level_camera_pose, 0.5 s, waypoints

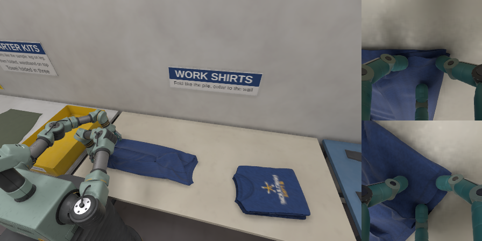R -583 1022 778, 25 97 -7, -94 26 24, 42, tips 0 -29 147, 25 15 147, -25 14 147. L -536 1022 962, 25 97 -7, -25 13 96, 41, tips 0 29 146, 25 -14 146, -25 -14 147. Base. Camera 1045, -3 66 75, 100 4 0
R354756445525597493406526524042t500500500i500500500m500500500 L366756490525597493475513596041t500500500i500500500m500500500 B500500500

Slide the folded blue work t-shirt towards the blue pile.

R354757445525597494406526524043m499502500 L366757490525597493475513596043t500501500i501499501
